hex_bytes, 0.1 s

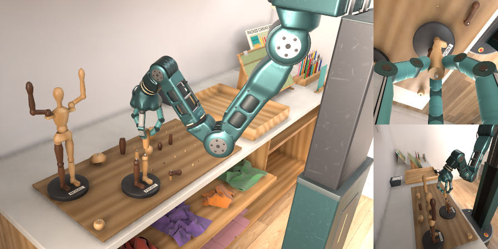R -98 579 1054, 0 100 1, 76 1 -66, 19, tips 0 -17 152, 16 9 152, -15 9 152. Base. Camera 785, 3 46 89, 100 -6 0

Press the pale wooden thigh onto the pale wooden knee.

7E081B8287F28127DFF89800800800800800800800800800800800800
